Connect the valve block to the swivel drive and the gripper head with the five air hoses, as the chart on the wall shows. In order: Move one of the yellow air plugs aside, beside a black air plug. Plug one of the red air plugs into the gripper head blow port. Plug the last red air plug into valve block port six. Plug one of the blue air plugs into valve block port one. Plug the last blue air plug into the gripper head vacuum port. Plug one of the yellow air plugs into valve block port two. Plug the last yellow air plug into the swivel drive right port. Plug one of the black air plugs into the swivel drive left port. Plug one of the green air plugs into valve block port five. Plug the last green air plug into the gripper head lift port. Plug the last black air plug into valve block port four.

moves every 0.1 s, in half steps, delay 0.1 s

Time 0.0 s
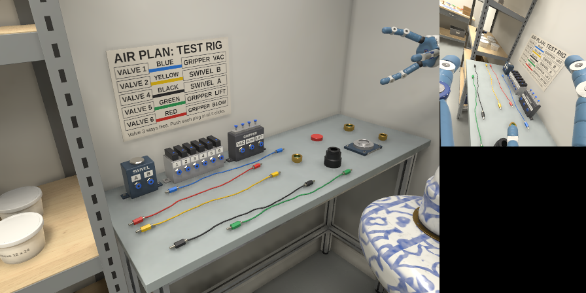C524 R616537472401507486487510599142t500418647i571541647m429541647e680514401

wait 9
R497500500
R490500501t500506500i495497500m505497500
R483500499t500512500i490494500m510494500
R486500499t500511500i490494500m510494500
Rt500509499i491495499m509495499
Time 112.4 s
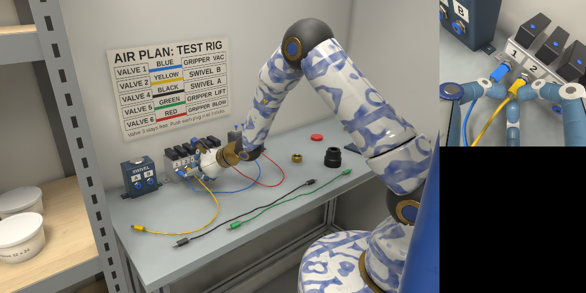C524 R468620471430553548561509579021t500480633i515509632m485509632e539518406

Ri502501500m498501500
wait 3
R502498499
R504496499
R507492496497500500500
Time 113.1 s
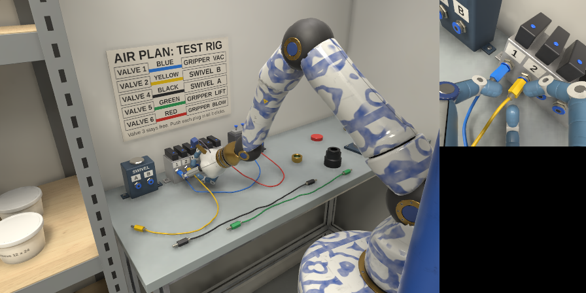C524 R468620471430553548561509579031t500477632i520512633m480512633e539518406

R512486495495496497500
R521476490491492489500
R530468485483486477500
R527464480484482475500
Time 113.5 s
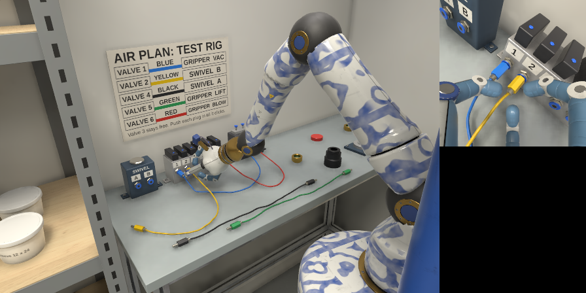C524 R471617469431557544559510580031t500477632i520512633m480512633e543515405

R518470474490482479500
R507476465493484485500
R501478457495482488500e545488501
R492478444501474486500
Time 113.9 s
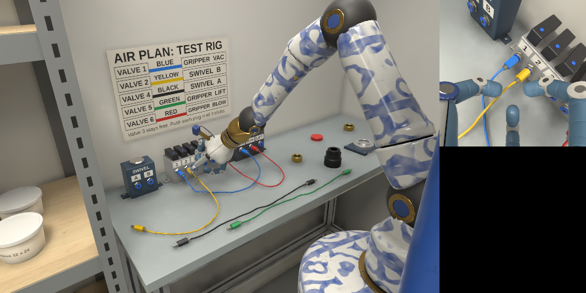C524 R474611463436570531551509586031t500477632i520512633m480512633e558509406

R479482426507462481500
R473486418512456480500
R474488420516456481500
R474488423518456484500
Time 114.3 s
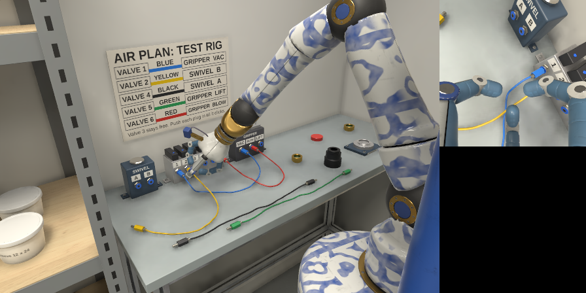C524 R471607449439576520529499596031t500477632i520512633m480512633e556505398

R472488421520454486500
R471488420521456488500
R470488418522456489500
R465490412520460493500
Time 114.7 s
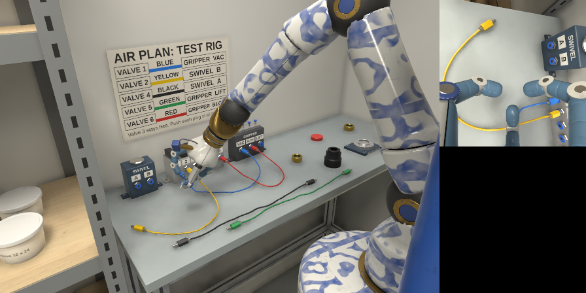C524 R466605432442580512497483598031t500477632i520512633m480512633e553502389

R459498409517464496500
R459512433510478497500
R460526463504492499500
R476522487
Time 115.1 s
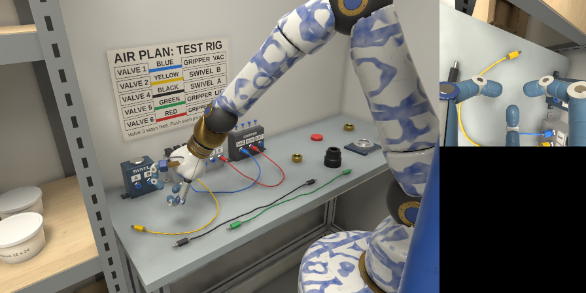C524 R458605415442581508472471592031t500477632i520512633m480512633e550501383

hold
R500500497
hold
R497502500
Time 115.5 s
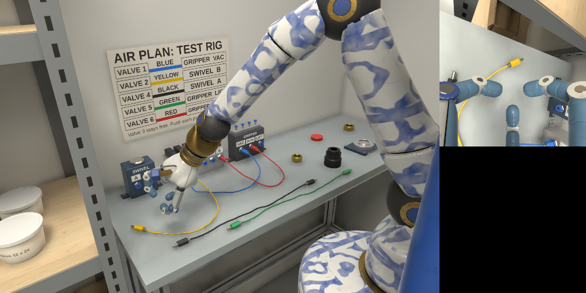C524 R455608413442581509472470591031t500477632i520512633m480512633e547502384

R480518501499502498500
R459540501499504498500
R450552500500506500500
R457548502
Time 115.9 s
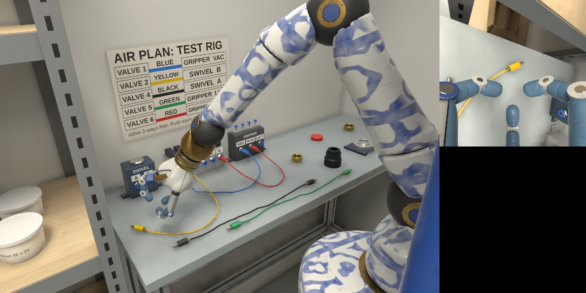C524 R450612413443582509473472592031t500477632i520512633m480512633e542505386

R474528501500502500500
R490510501
hold
hold
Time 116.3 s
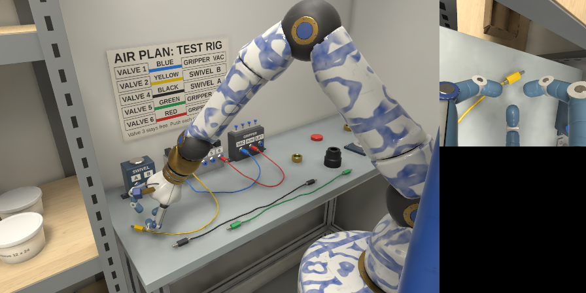C524 R444619413443582510475472592031t500477632i520512633m480512633e535510387

R483516504501502502500
R467534507
R465542508
R474536506
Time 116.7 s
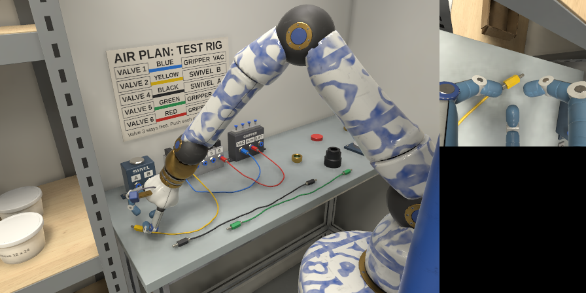C524 R441622414443582511476471593031t500477632i520512633m480512633e531513389

R481530503
R488524502
R496514501
hold
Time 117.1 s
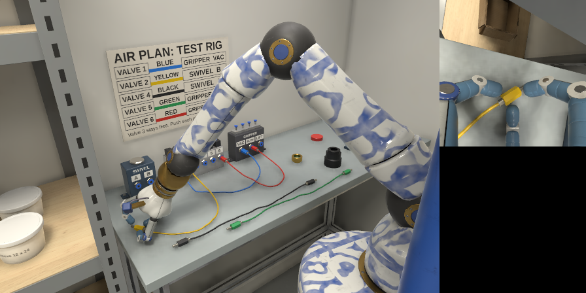C524 R436629414443581511476471593031t500477632i520512633m480512633e526519392

hold
Rt500503501i497498500m502498500
Rt500505501i496497500m504497500
Ri496497500
